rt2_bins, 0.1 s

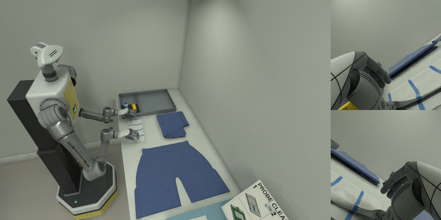R 496 -42 43, 64 -3 -77, 76 -4 64, 36, tips 14 25 134, 25 77 136, 7 77 135, -11 77 132. L 505 187 43, 64 -4 -77, -76 4 -64, 36, tips 14 -24 134, 25 -77 135, 6 -77 136, -11 -77 131. Base. Camera 439 -1007 1159, 23 73 -65, 97 -24 6

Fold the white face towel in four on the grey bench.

0 124 128 130 128 128 128 166 128 128 128 128 128 128 128 128 128 128 128 128 124 128 130 128 128 128 166 128 128 128 128 128 128 128 128 128 128 128 128 128 128 128
